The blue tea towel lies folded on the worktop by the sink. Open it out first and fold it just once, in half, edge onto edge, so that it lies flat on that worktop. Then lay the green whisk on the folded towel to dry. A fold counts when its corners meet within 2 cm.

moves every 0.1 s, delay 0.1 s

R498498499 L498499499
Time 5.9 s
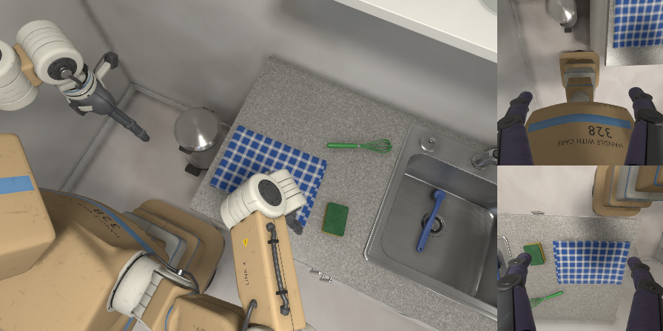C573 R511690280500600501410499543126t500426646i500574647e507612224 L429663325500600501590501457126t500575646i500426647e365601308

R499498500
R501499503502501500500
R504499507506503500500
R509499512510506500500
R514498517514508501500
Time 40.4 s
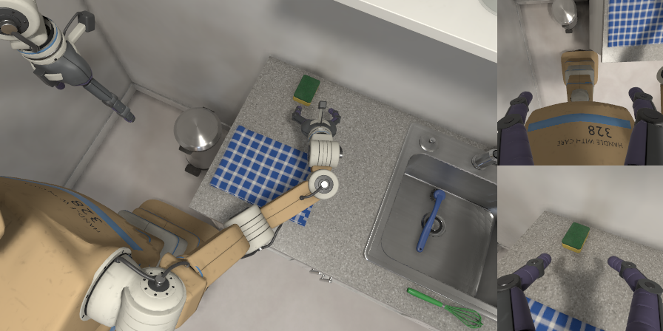C573 R550722359508563578600496494076t500453646i500545647e499693273 L429638325500600501590501457126t500575646i500426647e363575306

R498510452494481501500t500503500i500499500
R498509456494482501500i500494500
R497508460495482500500t500503500i500500499e536471476
R496508464495482500500i500495500e538464473
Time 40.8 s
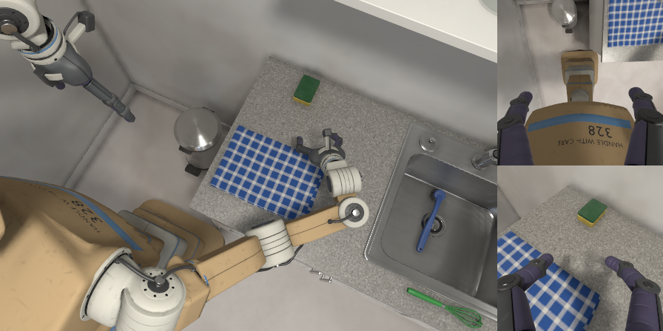C573 R550728339487569571597496522068t500456646i500540647e514685262 L429638325500600501590501457126t500575646i500426647e363575306

R496511466495484501500i500502500e535459479
R497511468495487502500t500502500i500501500
R500507473496490501500i500501500
R508504479497495497500
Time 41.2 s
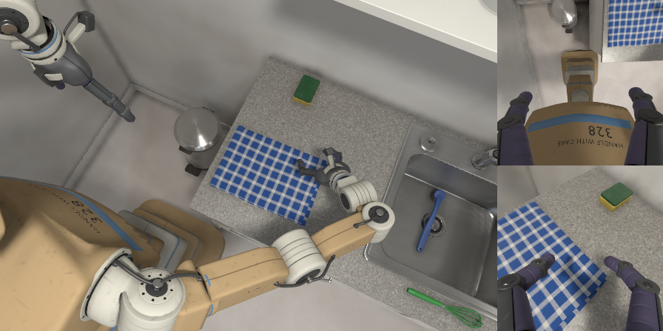C573 R550733328474572564592498539067t500458646i500541646e523674256 L429638325500600501590501457126t500575646i500426647e363575307

R499503484497494498500e508478503 L497499500
R489504487497491501500e503495497
R483506484497487502500t500501500i500499500e500508491
R490510474497485499500
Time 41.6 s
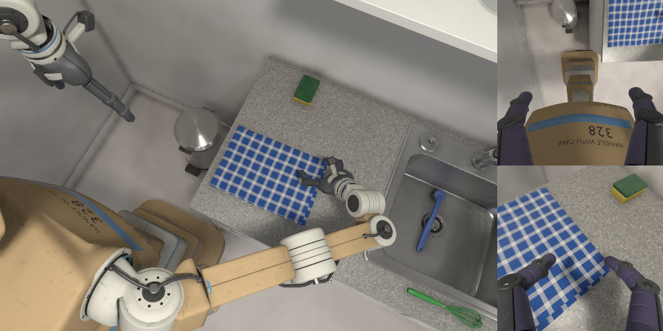C573 R549735322468574559587499549066t500459646i500541646e526665257 L429638325500600501590501457126t500575646i500426647e363575307

R492513470497483497500t500502500i500496500
R492515468497482497500t500506499i500491499e496514493
R493516470497482497500t500502500i500497500e493516497
R494517471497482497500i500501500e491517501
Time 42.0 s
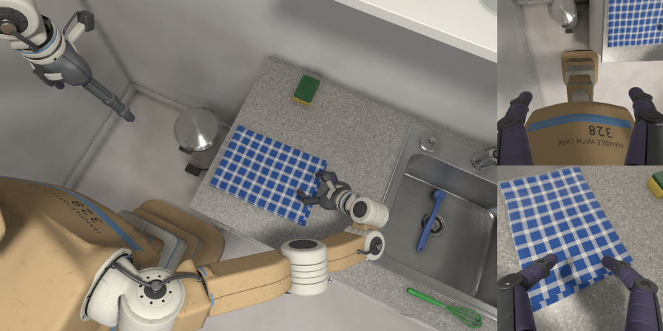C573 R547742310458577547573499568056t500463646i500535646e526670253 L429638325500600501590501457126t500575646i500426647e363575307

R493519473496481497500e490518506
R492520475496482497500i500502500e489517508
R493518479497484497500i500500501
R494513484498487497500t500501500
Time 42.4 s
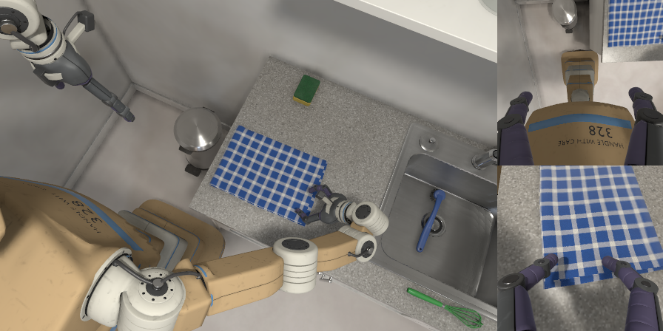C573 R544751298449580531551499586059t500462646i500538646e521678254 L429638325500600501590501457126t500575646i500426647e363575307

R496507490498492497500i500499500
R497502495498496498500
R498499498
hold
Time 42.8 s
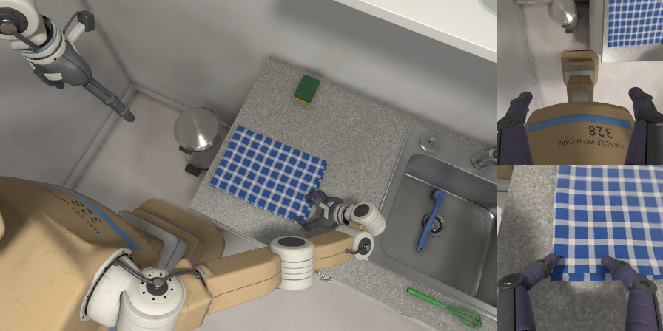C573 R544754296448582525544500590058t500463646i500537647e521679255 L429638325500600501590501457126t500575646i500426647e363575307

hold
R497502500
R498506500
R498505500
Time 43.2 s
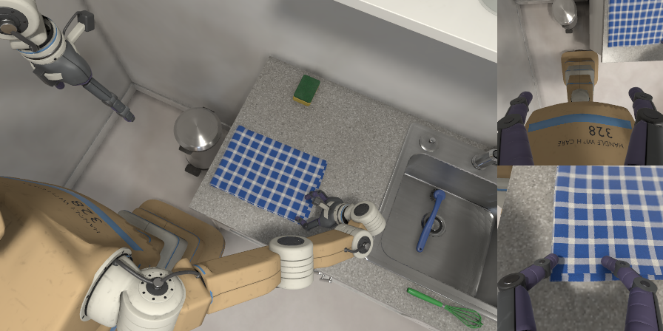C573 R544756296448582525544500590058t500463646i500537647e520679255 L429638325500600501590501457126t500575646i500426647e363575307

hold
hold
hold
hold
hold
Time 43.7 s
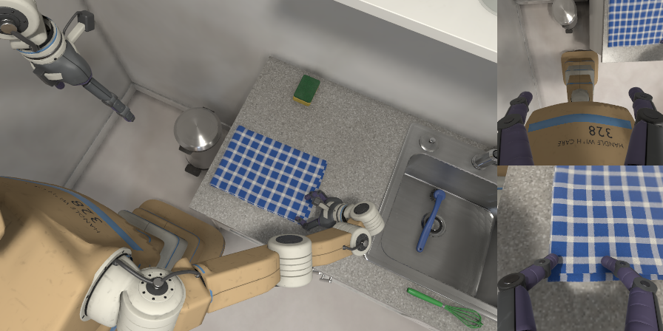C573 R544756296449582525544500590058t500463646i500537647e520679256 L429638325500600501590501457126t500575646i500426647e363575307

R496496499
hold
hold
hold
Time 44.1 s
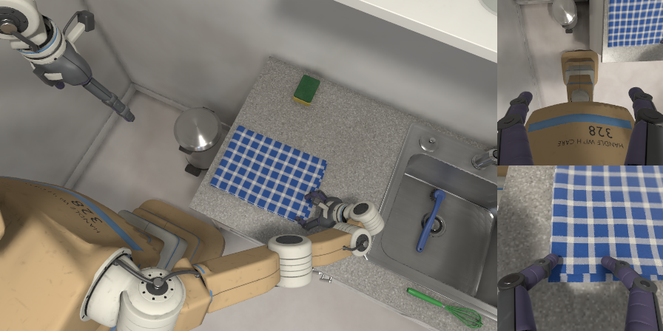C573 R544756296449582525544500590058t500463646i500537647e520679256 L429638325500600501590501457126t500575646i500426647e363575307

hold
R497498499
R497499499
R497499499
R497499499
R497499499
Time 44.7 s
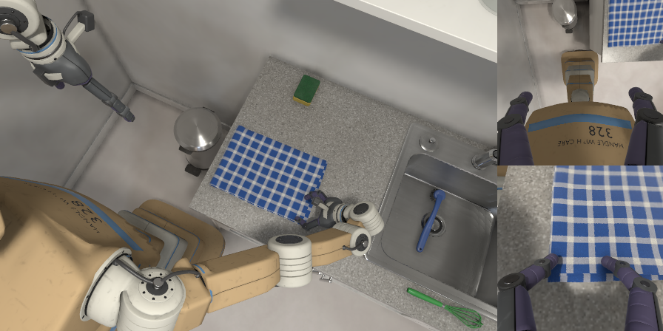C573 R544757296449582525544500590058t500463646i500537647e520679256 L429638325500600501590501457126t500575646i500426647e363575307

hold
R497499499
R497499499
R497499499
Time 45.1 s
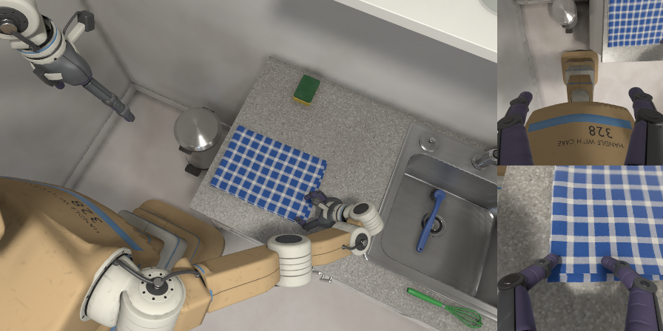C573 R544757296449582525544500590058t500463646i500537647e520679256 L429638325500600501590501457126t500575646i500426647e363575307

hold
hold
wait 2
R496498499
R496499499
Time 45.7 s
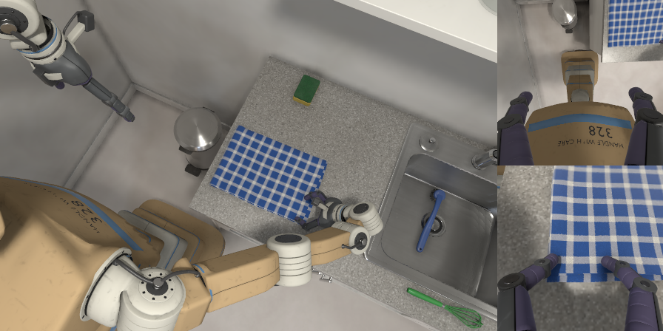C573 R544758296449582525544500590058t500463646i500537647e520680256 L429638325500600501590501457126t500575646i500426647e363575307

R497499499
hold
R497498499
R497499499i500501500
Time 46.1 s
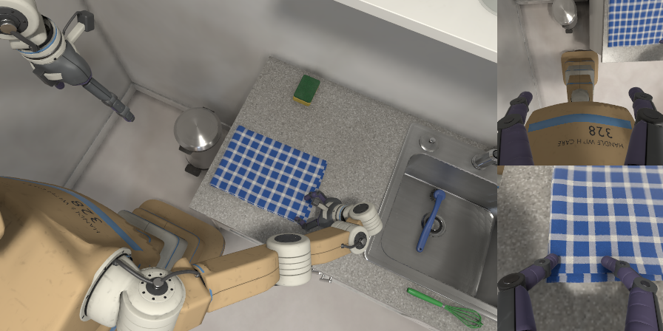C573 R544758296449582525544500590057t500463646i500536646e520680256 L429638325500600501590501457126t500575646i500426647e363575307

hold
hold
hold
R497498499t500505499i500493499
Rt500515497i500479496
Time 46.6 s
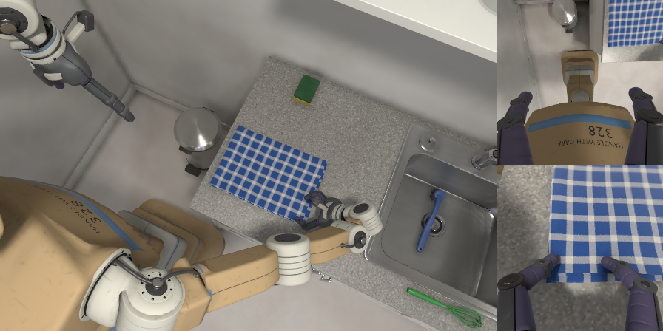C573 R544758296449582525544500590057t500463646i500536646e520679257 L429638325500600501590501457126t500575646i500426647e363575307

Rt500523494i500467490
Rt500520495i500472492
Rt500511498i500487497
R496498499t500503501i500500503
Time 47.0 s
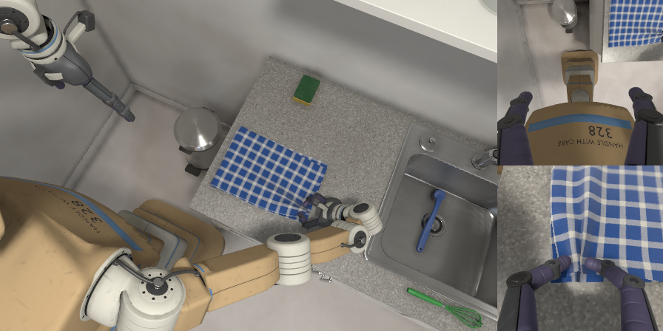C573 R544759296449582525544500590006t500485641i500507639e520680257 L429638325500600501590501457126t500575646i500426647e363575307

Rt500500502i500504504
R497499499t500499502i500505504
Rt500498502i500504503
R497498499i500504502
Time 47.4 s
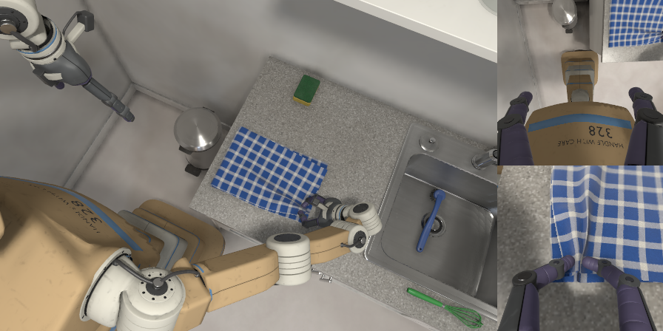C573 R544759296449582525544500590010t500485643i500511643e520679257 L429638325500600501590501457126t500575646i500426647e363575307

Rt500497502i500504502
Rt500492502i500510502
Rt500486502i500516502
Rt500485502i500517502
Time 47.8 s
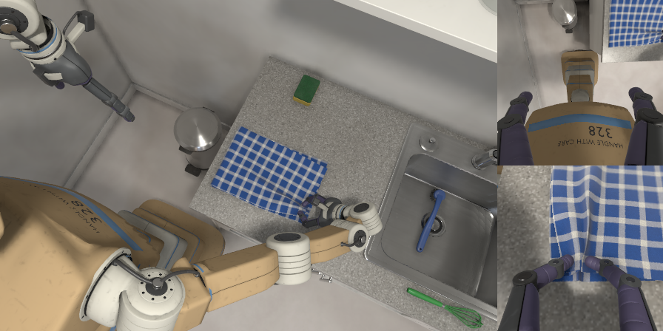C573 R544759296449582525544500590021t500480645i500518645e520679257 L429638325500600501590501457126t500575646i500426647e363575307

Rt500486502i500516502
R496498499t500489501i500514502
Rt500492500i500513501
Rt500495500i500512501
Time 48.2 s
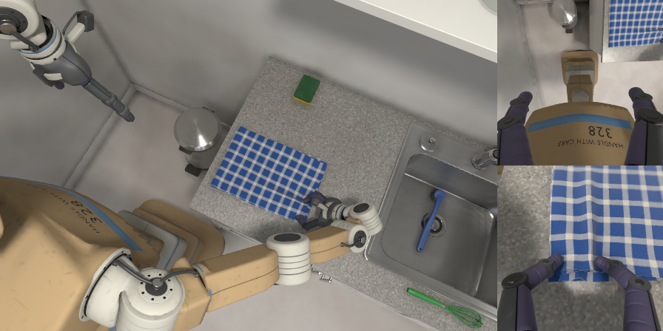C573 R544758296449582525544500590046t500467646i500529646e520679257 L429638325500600501590501457126t500575646i500426647e363575307

Rt500505499i500494499
Rt500518496i500475494
Rt500528492i500461486
Rt500526491i500463484
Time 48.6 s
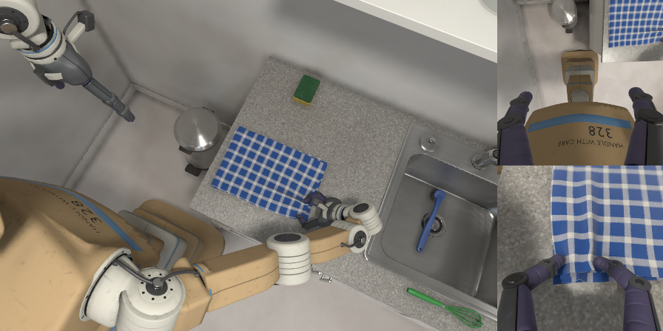C573 R544759296449582525544500590016t500480642i500512641e520680257 L429638325500600501590501457126t500575646i500426647e363575307

Rt500516496i500480493
R497498498t500506500i500494501
Rt500503501i500498502
Rt500502501i500500502
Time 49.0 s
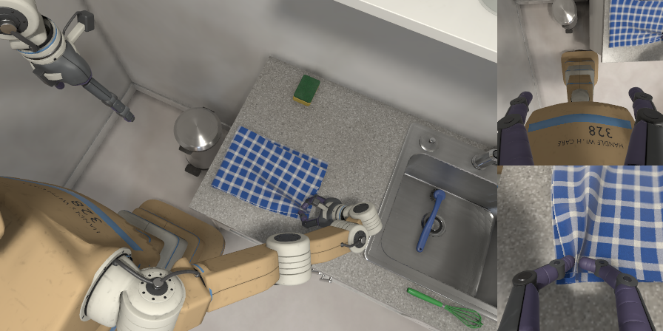C573 R544759296449582525544500590005t500485643i500506641e520679257 L429638325500600501590501457126t500575646i500426647e363575307

Rt500501501i500501502
Rt500497501i500508503
Rt500491502i500514504
R496498499t500490502i500516503
Rt500490502i500514502
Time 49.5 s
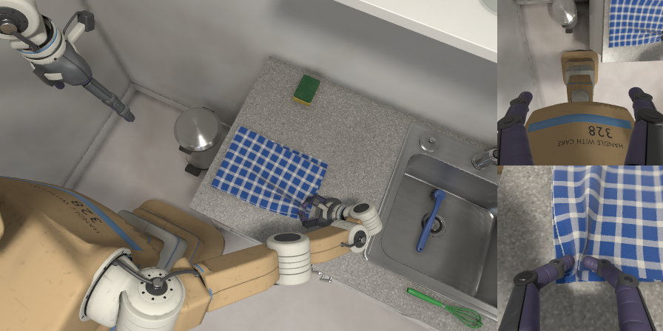C573 R544759296449582525544500590013t500483644i500513644e520679257 L429638325500600501590501457126t500575646i500426647e363575307

Rt500492502i500512502
Rt500494501i500510502
hold
Rt500506498i500496499
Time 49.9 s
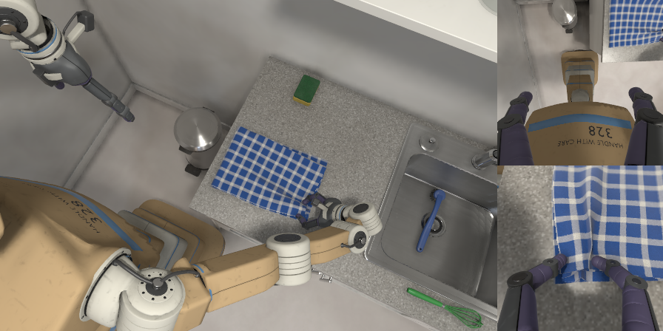C573 R544758296449582525544500590035t500473647i500524646e520680256 L429638325500600501590501457126t500575646i500426647e363575307

Rt500518494i500478493
Rt500527490i500465485
Rt500524490i500466483
R497498499t500514495i500480491
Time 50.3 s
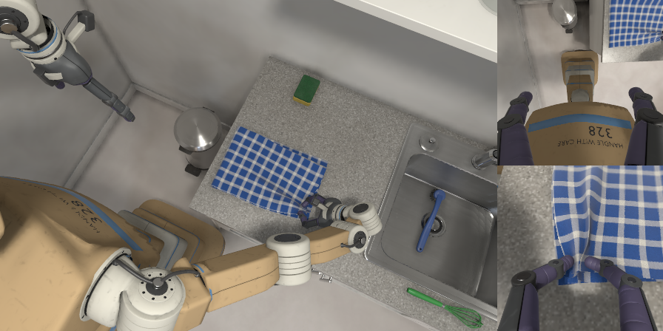C573 R544759296449582525544500590005t500487642i500509641e520680256 L429638325500600501590501457126t500575646i500426647e363575307

Rt500509498i500489496
Rt500504500i500494499
Rt500503500i500496500
R497499499t500501500i500498500
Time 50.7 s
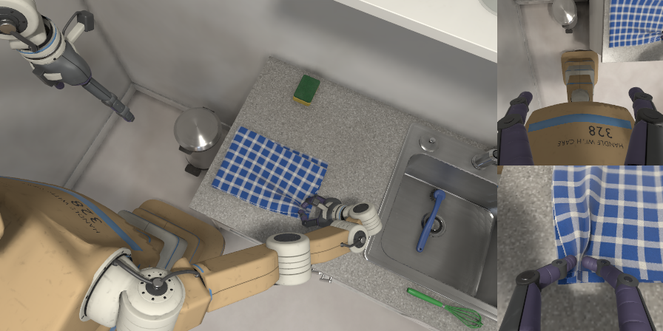C573 R544759296449582525544500590006t500488644i500510643e520680257 L429638325500600501590501457126t500575646i500426647e363575307

Rt500501501i500500501
Rt500500501i500501501
Rt500499501i500502501
R496499499
Ri500501501
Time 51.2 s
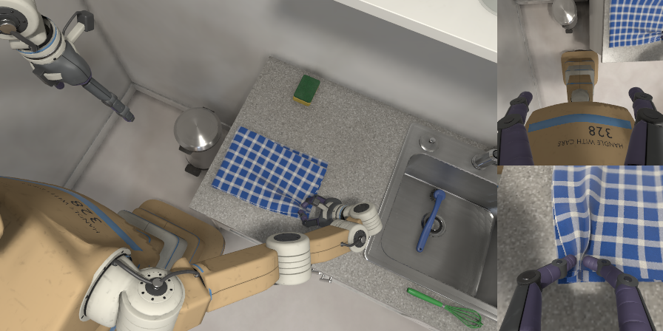C573 R544759296449582525544500590007t500487645i500511645e520679257 L429638325500600501590501457126t500575646i500426647e363575307

Ri500502501
hold
Rt500501500i500498500
Rt500504499i500493498
R496498499t500510496i500485493
Rt500517492i500476487
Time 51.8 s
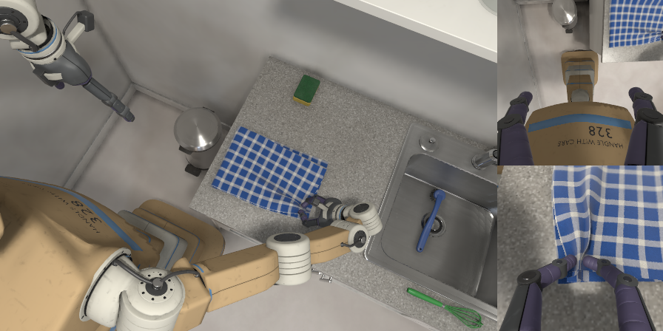C573 R544759296449582525544500590006t500488645i500510645e520679257 L429638325500600501590501457126t500575646i500426647e363575307

Rt500518491i500475486
hold
hold
R496491500e497505500
R494483500
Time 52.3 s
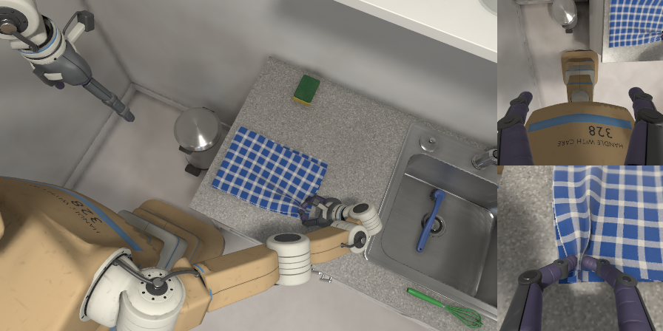C573 R544758296449582525544500590004t500489644i500509644e520680257 L429638325500600501590501457126t500575646i500426647e363575307

R489475499
R486471498e503497495
R489479497
R493489498
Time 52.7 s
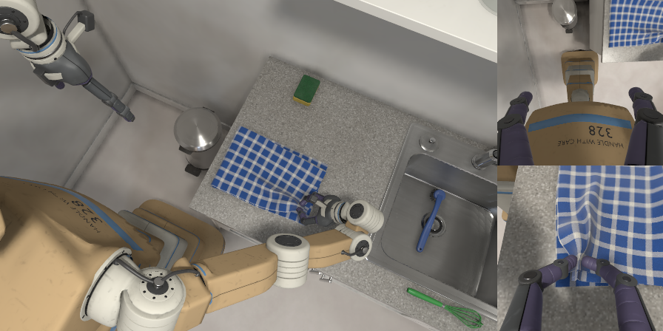C573 R541750296450583525544500590004t500489644i500509644e519682256 L429638325500600501590501457126t500575646i500426647e363575307

hold
hold
hold
R500497503500501496500
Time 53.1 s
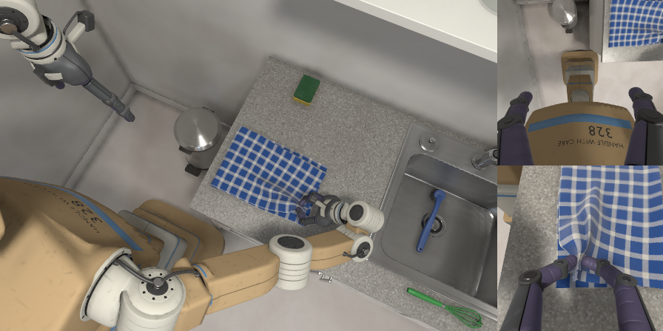C573 R541749296449582525544500590004t500489644i500509644e520680255 L429638325500600501590501457126t500575646i500426647e363575307

R503497509500502492500e498500505
R505498515499504488500
R507498519498504484500
R506497519498505482500e473521528
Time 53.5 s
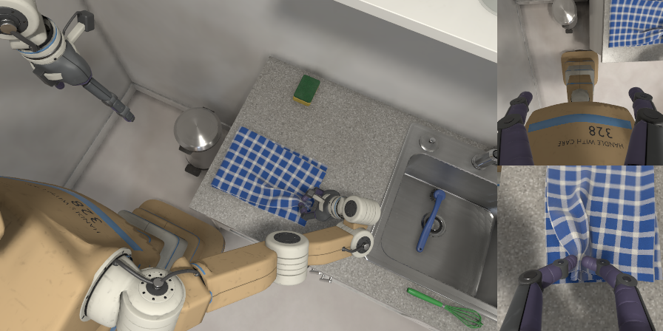C573 R543749301461588526547495588004t500489644i500509644e519681257 L429638325500600501590501457126t500575646i500426647e363575307

R504497516499505482500i500475486e463526531
R500498509499506483500e459526527
R498497505501505483500
R496497502506503484500
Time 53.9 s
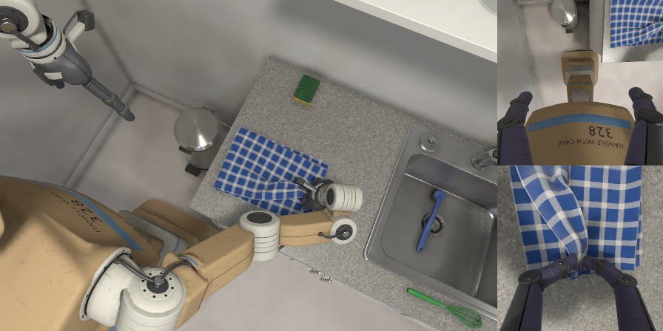C573 R546749307490596527551482584004t500489644i500509644e501692271 L429638325500600501590501457126t500575646i500426647e363575307

R495497500510501486500
R493495499512500486500
R491494500513500486500
R489493501513500486500
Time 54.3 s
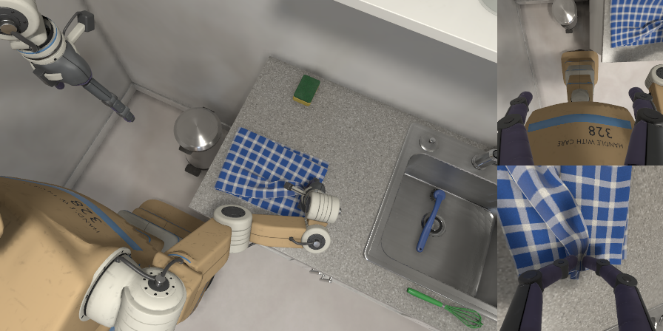C573 R545748308506592539547462580004t500489644i500509644e489698274 L429638325499600501590501457126t500575646i500426647e363575307

R488491502513500486500
R486490502513500487500e464509503
R485491502513500487500e465507502
R488492501510500490500
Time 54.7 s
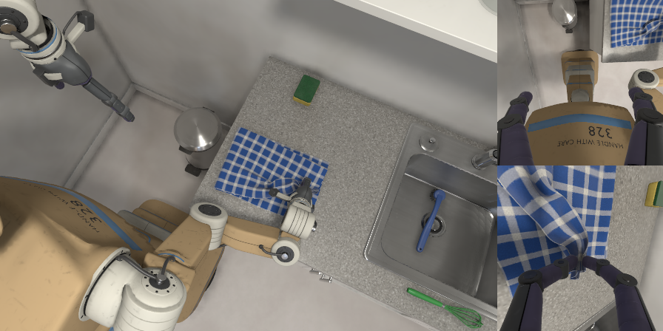C573 R541745310523580555538440571004t500490644i500509644e474702276 L429638325499600501590501457126t500575646i500426647e363575307

R491494500506500493500
hold
hold
hold
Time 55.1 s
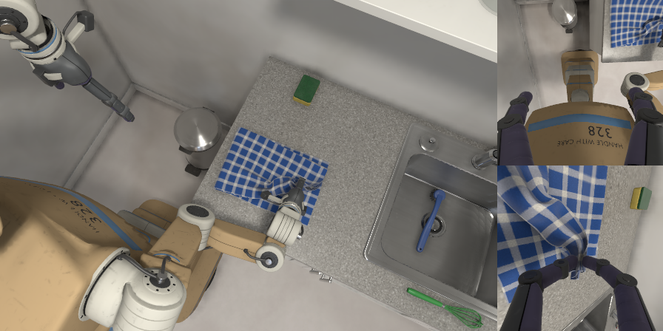C573 R538743310529574561532432566003t500490644i500509644e466704275 L429638325500600501590501457126t500575646i500426647e363575307

hold
hold
hold
R499498499
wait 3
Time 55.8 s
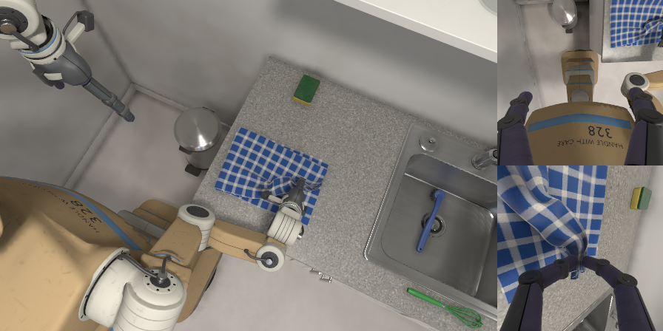C573 R538743310529574561532432566003t500490644i500509644e466704275 L429638325500600501590501457126t500575646i500426647e363575307

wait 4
Re502506488
R500497499e504514473
Re508519459
Re510518453
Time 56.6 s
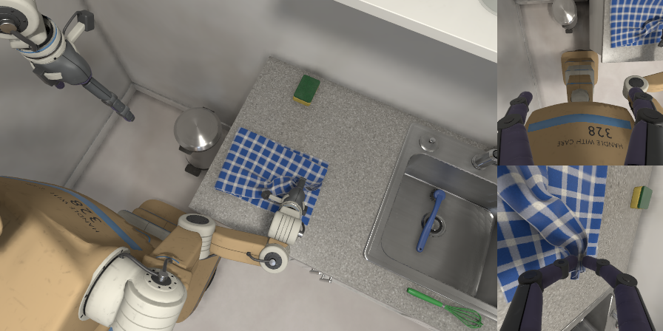C573 R539743310529574561533433566004t500490644i500509644e467707270 L429638325500600501590501457126t500575646i500426647e363575307

Re513515449
Re516510448
Re520506446
Re524500448
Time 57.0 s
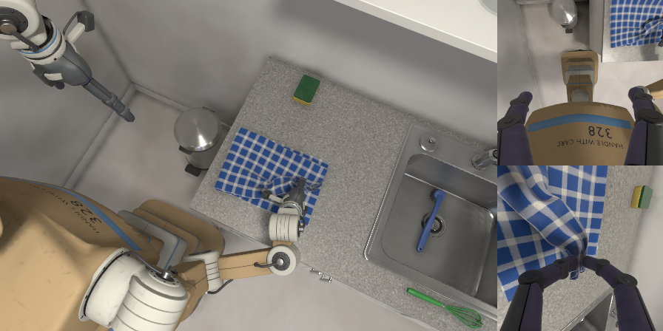C573 R539743310529574560533433567004t500490644i500509644e472713250 L429638325500600501590501457126t500575646i500426647e363575307

Re528494448
Re532488451
Re536482454
Re538476459
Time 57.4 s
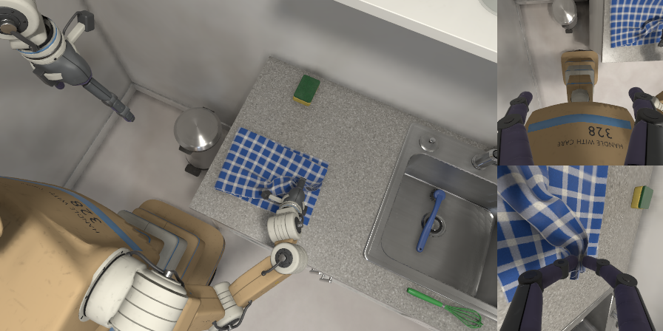C573 R539743310529574560533433566004t500490644i500510644e486709225 L429638325500600501590501457126t500575646i500426647e363575307

R499497500e541470463
Re542465470
R499497500e542461477
R499497500e541459484
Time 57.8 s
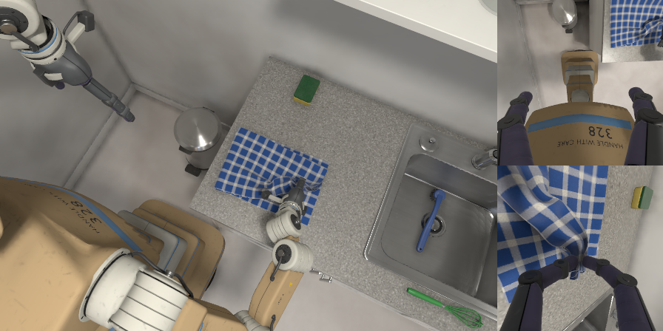C573 R538743310529574561533433566004t500490644i500510644e499699215 L429638325500600501590501457126t500575646i500426647e363575307

Re539457491
Re530464497
R499497499
hold
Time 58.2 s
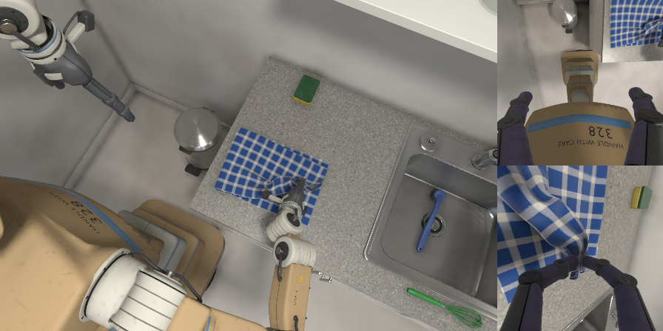C573 R539743310529574561533432566004t500490644i500509644e514683211 L429638325500600501590501457126t500575646i500426647e363575307

R498498499501499500500
hold
hold
hold
